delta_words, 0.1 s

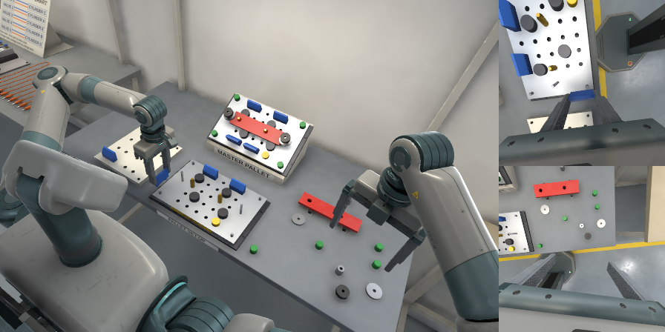R 296 555 343, 0 100 0, 70 0 -72, 128. L -230 763 694, -1 100 0, -51 0 -86, 57. Base. Camera 867, 7 71 71, 100 -9 0

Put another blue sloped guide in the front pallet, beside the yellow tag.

R right 0 L right 32 near 22 cw 25 close 10 B500500500
